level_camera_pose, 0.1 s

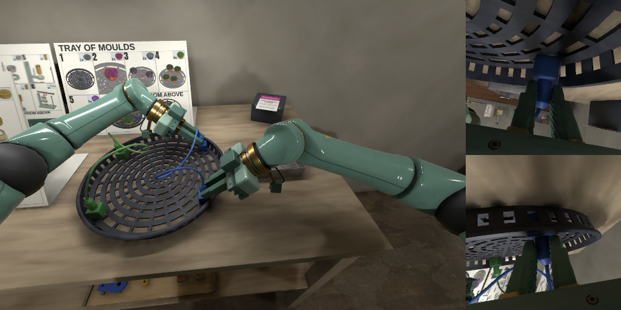R -59 338 257, -79 61 -8, 9 0 -100, 16. L -105 337 451, 78 61 -9, 12 0 99, 16. Base. Head 5 42. Camera 385, 0 67 74, 100 0 0
R485585314421561492509500400016 L474584363578561491512500599016 B500500500 E500500

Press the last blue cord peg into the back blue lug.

R485584314421561492509500400000 L474584363578561491512500599000
